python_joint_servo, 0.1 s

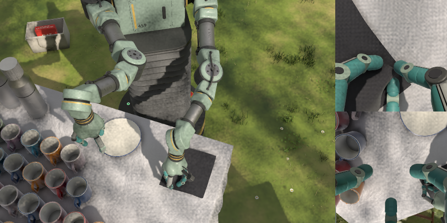R joints 89 -22 62 69 38 152 -17, 599 -260 276, 0 0 -100, 0 100 0, 56, tips 0 -36 147, 31 18 146, -31 18 146. L joints 71 -2 -78 38 -137 76 -10, 687 -20 19, 29 -16 -94, 82 -47 33, 21, tips 0 13 147, 21 -9 146, -18 -7 147. Torso joints 297. Camera 1193 -53 1278, -56 4 -83, 15 99 -5
right.servo_j([1.547, -0.384, 1.089, 1.197, 0.668, 2.657, -0.302])
right.gripper.move(0.056)
right.move_thumb(0.000, -0.036, 0.147)
right.move_index(0.031, 0.018, 0.146)
right.move_middle(-0.031, 0.018, 0.146)
left.servo_j([1.244, -0.039, -1.356, 0.671, -2.388, 1.319, -0.180])
left.gripper.move(0.021)
left.move_thumb(0.000, 0.013, 0.147)
left.move_index(0.021, -0.009, 0.146)
left.move_middle(-0.018, -0.007, 0.147)
torso.move(0.297)

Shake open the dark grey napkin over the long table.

right.servo_j([1.547, -0.383, 1.089, 1.195, 0.668, 2.658, -0.301])
right.move_thumb(0.000, -0.036, 0.146)
right.move_index(0.031, 0.018, 0.147)
right.move_middle(-0.031, 0.018, 0.147)
left.servo_j([1.235, -0.032, -1.357, 0.676, -2.388, 1.314, -0.178])
left.gripper.move(0.013)
left.move_thumb(0.000, 0.008, 0.147)
left.move_index(0.016, -0.010, 0.147)
left.move_middle(-0.012, -0.007, 0.147)
